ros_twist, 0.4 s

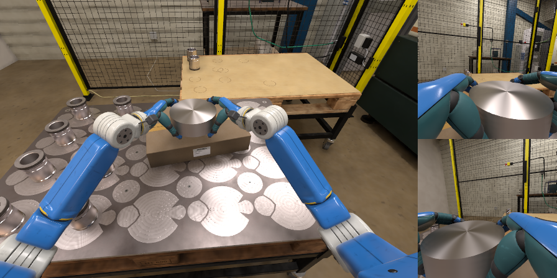R 652 -39 806, 21 75 -63, 96 -5 26, 96, tips -8 -4 120, 12 119 115, -4 110 123. L 652 35 804, 21 -75 -63, -96 -4 -26, 96, tips -7 4 120, 12 -119 114, -5 -111 123. Base. Head -5 42. Camera 150 -7 1180, 73 -6 -68, -9 -100 0

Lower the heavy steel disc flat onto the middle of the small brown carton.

right_twist: {linear: {x: 0.166, y: 0.006, z: 0.021}, angular: {x: 0.00, y: 0.00, z: 0.00}}
right_gripper: {position: 0.088}
right_thumb: {thumb_x: 0.000, thumb_y: 0.000, thumb_z: 0.000}
right_index: {index_x: 0.000, index_y: 0.000, index_z: 0.000}
right_middle: {middle_x: 0.000, middle_y: 0.000, middle_z: 0.000}
left_twist: {linear: {x: 0.167, y: 0.001, z: 0.021}, angular: {x: 0.00, y: 0.00, z: 0.00}}
left_gripper: {position: 0.089}
left_thumb: {thumb_x: 0.000, thumb_y: 0.000, thumb_z: 0.000}
left_index: {index_x: 0.000, index_y: 0.000, index_z: 0.000}
left_middle: {middle_x: 0.000, middle_y: 0.000, middle_z: 0.000}
cmd_vel: {linear: {x: 0.000, y: 0.000}, angular: {z: 0.000}}
head: {pan: 0.00, tilt: 0.00}
